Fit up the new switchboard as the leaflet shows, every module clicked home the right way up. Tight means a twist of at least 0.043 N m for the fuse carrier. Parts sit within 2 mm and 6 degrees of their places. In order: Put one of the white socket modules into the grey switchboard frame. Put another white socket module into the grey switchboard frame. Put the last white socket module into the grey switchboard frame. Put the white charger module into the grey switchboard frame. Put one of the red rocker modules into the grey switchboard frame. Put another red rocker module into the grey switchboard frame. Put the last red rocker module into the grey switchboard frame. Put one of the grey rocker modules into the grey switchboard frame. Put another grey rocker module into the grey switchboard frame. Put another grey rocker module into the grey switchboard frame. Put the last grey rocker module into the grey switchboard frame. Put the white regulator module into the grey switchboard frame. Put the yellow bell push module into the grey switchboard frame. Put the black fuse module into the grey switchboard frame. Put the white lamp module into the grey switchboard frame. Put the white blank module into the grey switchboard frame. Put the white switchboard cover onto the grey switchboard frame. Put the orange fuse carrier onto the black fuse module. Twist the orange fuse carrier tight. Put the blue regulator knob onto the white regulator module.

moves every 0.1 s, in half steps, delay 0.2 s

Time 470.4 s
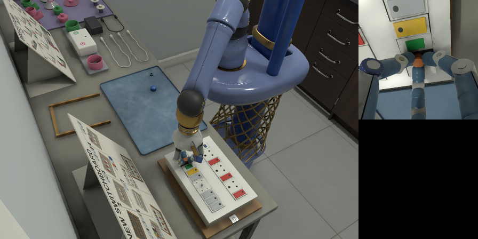C547 R518713400500600500402500521010t500486647i512507646m490506646e548610465

R500498500500510500500i491493495m508494495
R500498500500508500500
R500498500500508500500
R500500500500510500500
R500500500500510500500
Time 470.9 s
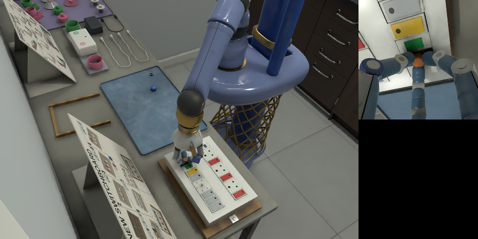C547 R518713400500600500404500528010t500486647i513507646m491506646e549610465

R500498500500508500500
R500498500500508500500
R500500500500510500500
R500500500500510500500
R499500498500508500500t500509496i489494494m507493495
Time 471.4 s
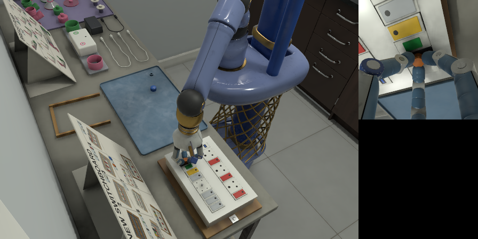C547 R518713401500600500407500537010t500486647i513506647m491506646e549610465

R499500498500508500500m507492495
R499500498500510500500t500510495i488494493m508491494
R498500501500510500500t500511494i487493492m510490493
R498500501500510500500t500512494i486493492
R500500500500508500500
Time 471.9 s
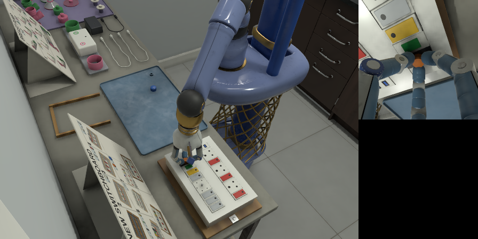C547 R518713400500600500411500545010t500486647i513506646m491507646e550611464

R500500500500508500500i487494493m510489493
R500500500501510502500
hold
R500498500500504500500
Ri486495493
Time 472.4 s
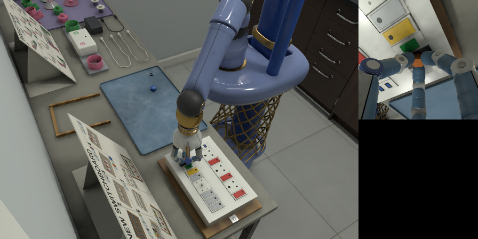C547 R518713401500600500415500552010t500486647i513505646m491506646e550611464

R500498500498504501500
hold
R500498500500504500500i485496493m509488493
hold
R500500500500504500500
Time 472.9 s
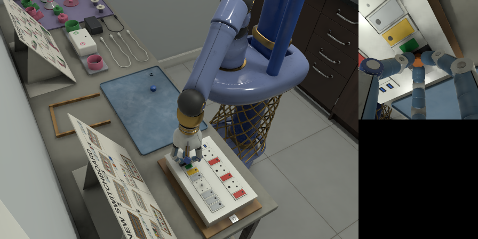C547 R518713401500600500416500555010t500486646i513505646m491506646e551610464

hold
R498500501500504500500
hold
R498500501500504500500
hold
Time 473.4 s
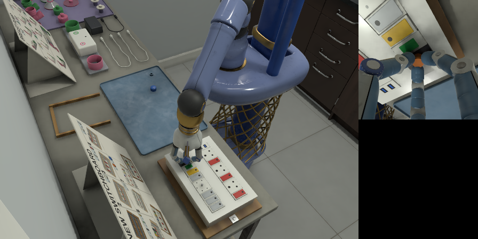C547 R518713401500600500418500558010t500486646i512506646m490505646e551611464

R500500500500502500500
R500500500500504500500
hold
R498500501500504500500m511491493
hold
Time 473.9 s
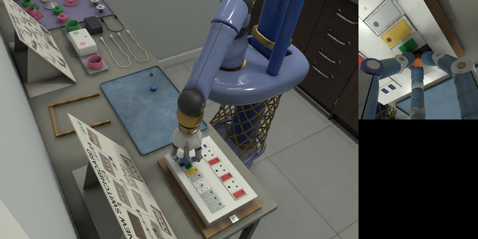C547 R518713401500600500420500560010t500486646i512506646m490504646e551611464

R500500500500504500500
hold
R500500500500504500500
hold
R500500500500502500500
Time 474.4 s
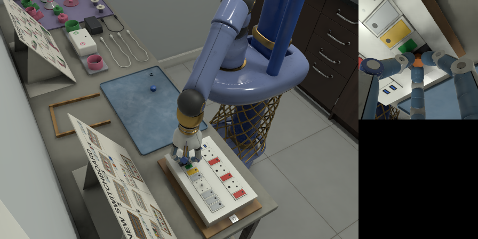C547 R518713401500600500422500562010t500486646i512506646m490505646e551611464

R500500500500504500500
R499500498500506500500
R499500498500508500500
R499498498500510500500
R500498500500510500500
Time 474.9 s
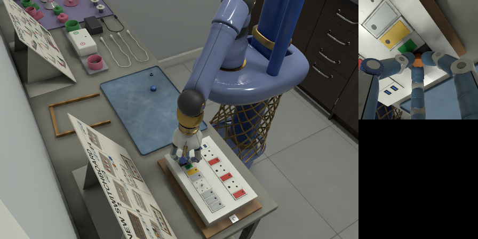C547 R518713401500600500424500565010t500486646i512506646m490505646e552611464

R500500500500510500500
R500500500499510498500
R500500500499508498500
R500500500500508500500
hold
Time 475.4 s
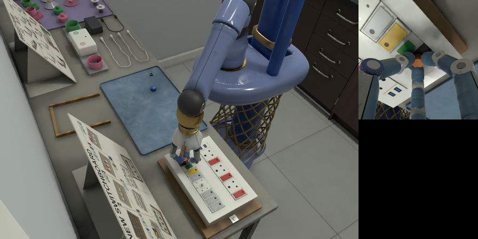C547 R518713400500600500430500572010t500486646i512506646m490505647e552611464

hold
hold
hold
hold
R502502499
hold
hold
R500500500
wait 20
Rt501511495i486495493m511489492
hold
hold
hold
hold
hold
hold
hold
hold
hold
hold
hold
hold
hold
hold
hold
hold
hold
hold
hold
Rt501513493i484493491m514488490
Rt501515492i482492489m516487488
Rt501515492
Rt501515492i481492489
Rt501515492
hold
hold
hold
hold
hold
hold
hold
hold
hold
hold
Ri482491489m516487488
hold
hold
hold
hold
hold
hold
hold
hold
hold
hold
hold
Rt500511495i487493493m512491493
Rt500503498i496498498m504497498
Rt500499500i501500500m499500500
Rt500499500i501501500m499500500
Rt500498500i501501500m498500500
Rt500497500i501502499m498500499
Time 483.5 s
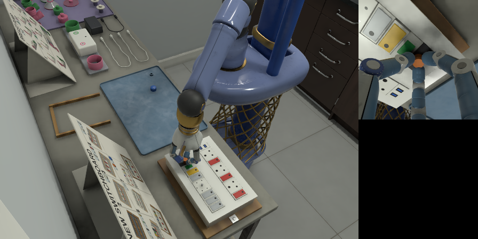C547 R518713401500600500433500574012t500486646i513507647m489507647e552611463

Rt500493500i504503499m493503499
Rt500492501i505503500
Rt500493501i503502501
Rt500495501m498502501
Rt500493501i503501501m497502501
R500498500t500493500
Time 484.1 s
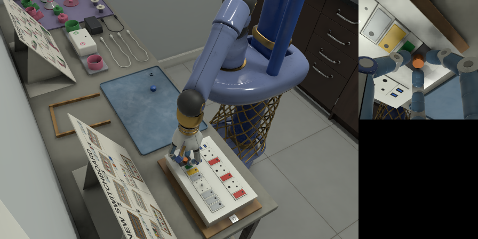C547 R518713400500600500433500574025t500479646i518511646m483510646e552611463

R500492500t500492500i504502500m497502500
R500486500t500497500
R500484500t500502500m498501500
R500490500t500504500
hold
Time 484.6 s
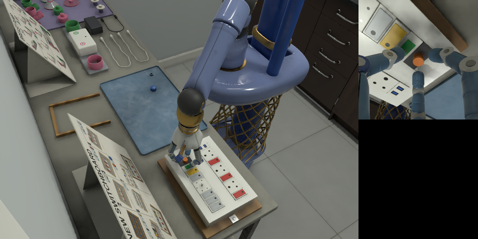C547 R518712400500600500433500574036t500471646i521512647m479512647e553610464

hold
R499496503
R498484505
R496474510500498500500
R488474533500492500500
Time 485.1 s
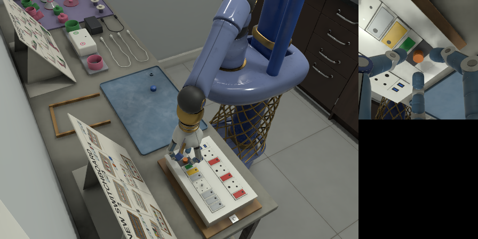C547 R518710401500600500433500574034t500475646i522513647m478512647e553610465

R479480559500486500500
R475486575500482500500
R474492583502480499500
R475496584502480499500
R473496585502480499500
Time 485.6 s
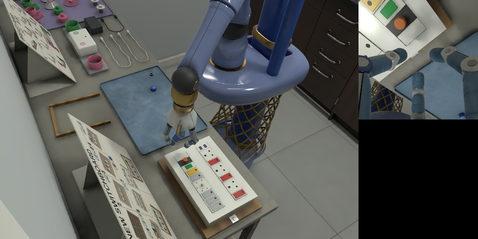C547 R514704415500600499425500566034t500475646i522513647m478512647e552602474

R472496588503480501500
R472496588503480501500
R474498587502480499500
R474502589502480499500
R474504589502480499500
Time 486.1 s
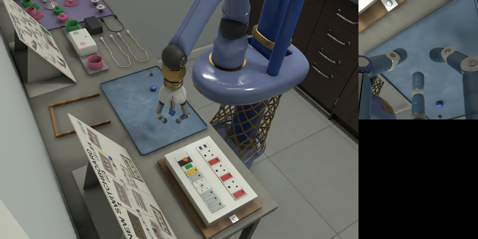C547 R506703439500600500413500550034t500475646i522513647m478512647e549593488

R473504585500480500500
R472506588500480500500
R473508590503480501500
R474510589503480501500
R476514588502480499500
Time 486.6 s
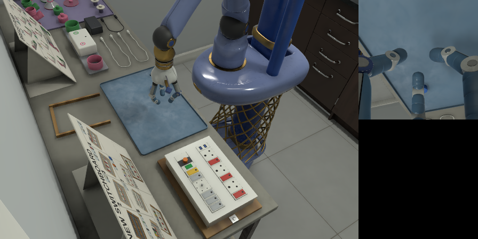C547 R499705464500600499405500531034t500475646i522513647m478512647e548588500

R474518589502480499500
R475522586502480499500
R475528584501480502500
R476532577501482502500
R482536560502486499500
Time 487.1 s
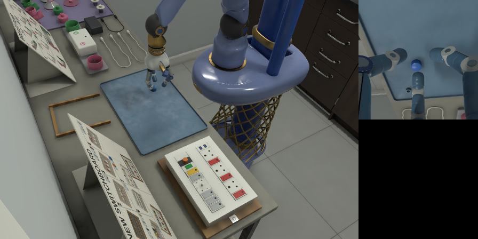C547 R492710488500600500401500512034t500475646i522513647m478512647e544587508

R488538538502490499500
R494532518
R499522507
R501512502501500502500
hold
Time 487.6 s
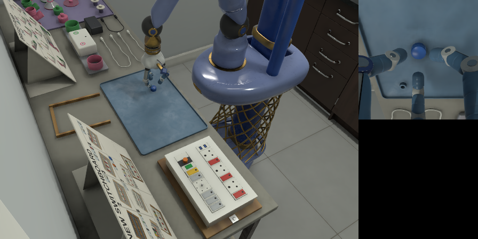C547 R489720500500600500400500502034t500475646i522513647m478512647e535590509

hold
hold
R500504500
R500510500
R500514500
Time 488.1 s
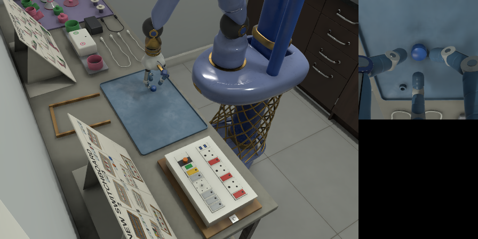C547 R489721500500600500400500502034t500475646i522513647m478512647e534590508

R502516499
R502516499
R500514500
R500512500
R501510502
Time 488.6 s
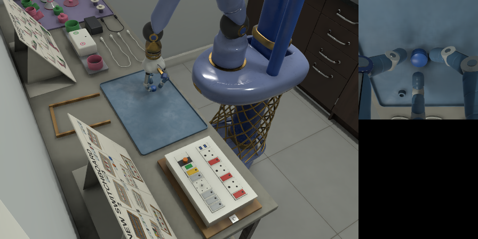C547 R489725500500600500400500502034t500475646i522513647m478512647e531592507

R499506503
R498504501
hold
hold
hold
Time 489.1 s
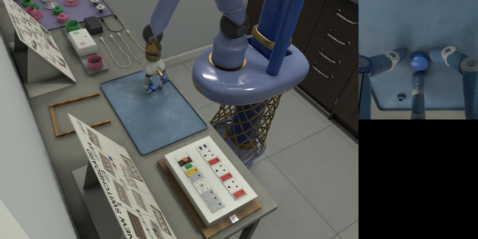C547 R489727500500600500400500502034t500475646i522513647m478512647e529593506

hold
Rt500502500i497498500m503499500
R500500500t500505500i495497500m505497500
hold
Rt500505500i495497500m505497500
Rt500505500i495497500m505497500
Ri495497500m505497500
Rt500501499i497498498m503498498
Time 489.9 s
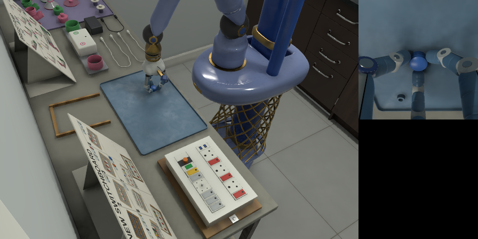C547 R489727500500600500400500502023t500480646i517510647m483510647e529593506

Rt500504498i492496496m507496496
R500502500t500507496i489494493m511494493
Ri490495495m510495495
hold
hold
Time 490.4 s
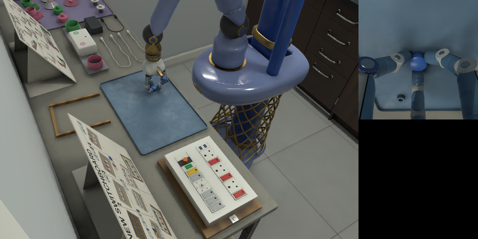C547 R489727500500600500400500502020t500481646i516509646m485508646e529593506

R500496500
R500492500
R502488499
R502484499
R500482500
R500482500
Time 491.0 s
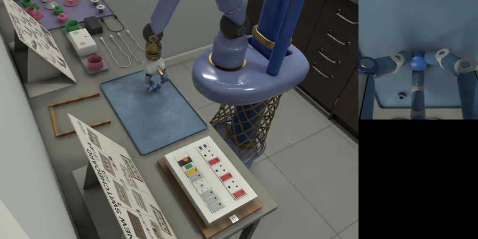C547 R489725500500600500400500502020t500481646i516509646m485508646e530592507

R498488501
hold
hold
hold
R502484499
R503466497
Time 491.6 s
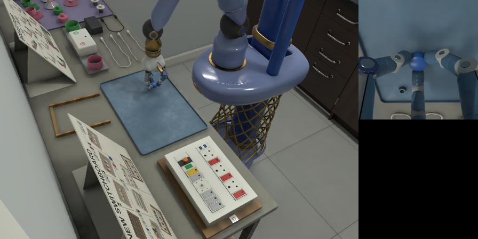C547 R489722500500600500400500502020t500481646i516509646m485508646e533591508

R509452481
R517448463
R523452441
R528458423i491494495
R530468416
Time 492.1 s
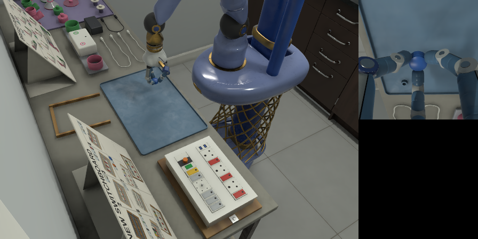C547 R491713496499600500400499502020t500481646i516509646m485508646e542587510

R531476413
R531480409
R533484408
R533486408
R531488409
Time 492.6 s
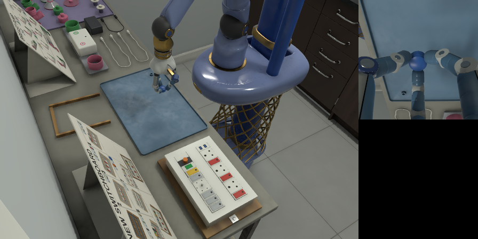C547 R499704473499600501400499502020t500481646i516508646m485509646e549586507

R530490411
R531494413
R530496411
R532498411
R531500409
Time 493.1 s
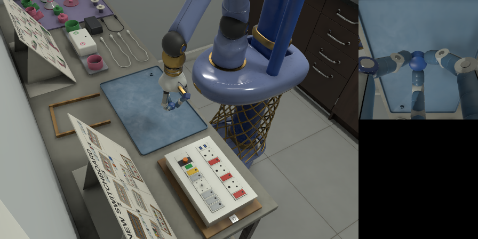C547 R508701447499600501400499502020t500481646i516508646m485509646e549589497

R530502407
R531502409
R530500411
R528500412e511534448
R526502413
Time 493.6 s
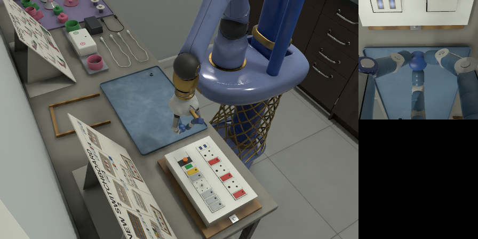C547 R516701421500600501400500502020t500481646i516508646m485509646e549596483

R529506410
R532510406t500507497i492495496m509494495
R531512409
R529514414
R524516429
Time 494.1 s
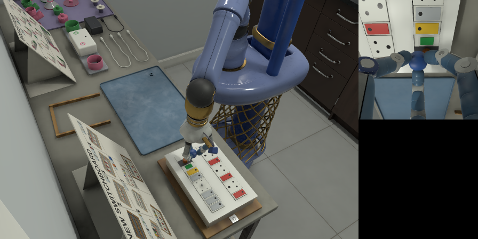C547 R524702396500600501400500502020t500481646i516508646m485509646e551608466

R521516446
R512516467
R506516482
R501510493497498499500
hold
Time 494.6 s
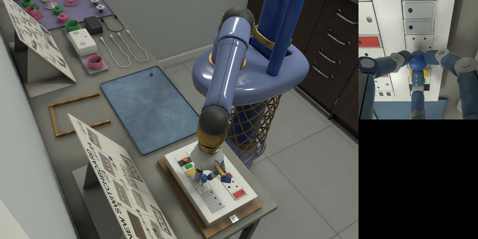C547 R531706378500600501400500502020t500481646i516508646m485508646e552623454

hold
hold
R499502503
R498504505t500508497m508495496
R498506505
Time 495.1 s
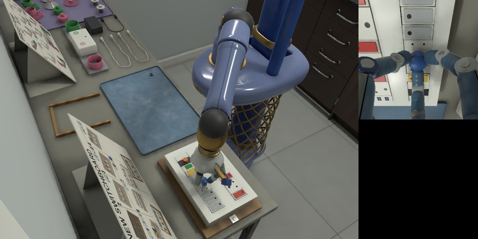C547 R531708377500600500400500501020t500481646i516508646m485508646e552624454

R498506505
R499506503
R499504503
hold
R500500500
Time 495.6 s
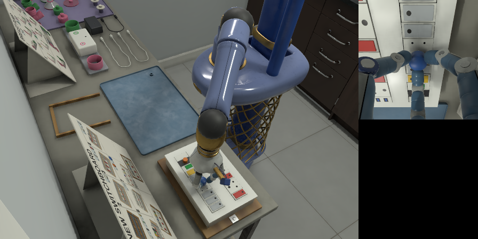C547 R531709379500600500400500501020t500481646i516508646m485508646e552624454

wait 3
R500500500
hold
R500502500
hold
R502502499
hold
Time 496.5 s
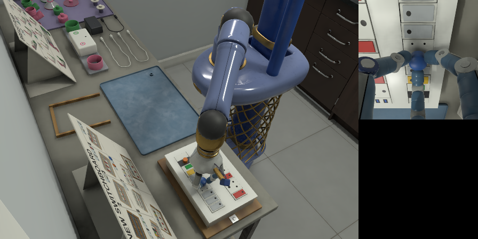C547 R531710379500600500400500501020t500481646i516508646m485508646e551624454

hold
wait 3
R501500497
hold
R500502500
R498502501
